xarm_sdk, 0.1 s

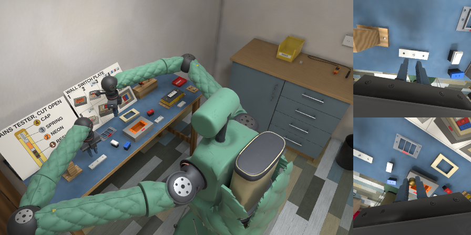R 707 110 993, 0 0 -100, 72 -69 0, 18. L 619 341 909, 0 0 -100, 0 -100 0, 21. Camera -307 646 1987, 51 -52 -69, -72 -70 0
right.set_servo_cartesian([707.0, 109.7, 993.1, 180.0, 0.0, 46.2])
right.set_gripper_position(140)
left.set_servo_cartesian([618.8, 341.4, 908.7, 180.0, 0.0, 0.0])
left.set_gripper_position(158)

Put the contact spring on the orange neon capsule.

right.set_servo_cartesian([707.3, 109.9, 993.0, 180.0, 0.0, 46.2])
right.set_gripper_position(96)
left.set_servo_cartesian([617.7, 337.2, 883.8, 179.8, -0.1, 0.1])
